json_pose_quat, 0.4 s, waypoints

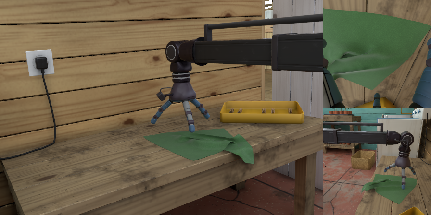R 653 701 464, -3 -1 -100, 93 37 -3, 142, tips 0 -109 127, 95 55 129, -95 55 129. Camera -368 528 762, 95 23 -22, 22 -97 -6
{"arm": {"position": [0.653, 0.701, 0.464], "rotation": [0.008, -0.563, -0.827, 0.013], "gripper": 0.142, "thumb": [0.000, -0.109, 0.127], "index": [0.095, 0.055, 0.129], "middle": [-0.095, 0.055, 0.129]}}

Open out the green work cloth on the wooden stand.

{"arm": {"position": [0.653, 0.694, 0.464], "rotation": [0.009, -0.600, -0.800, 0.013], "thumb": [0.000, -0.109, 0.126], "middle": [-0.095, 0.054, 0.129]}}
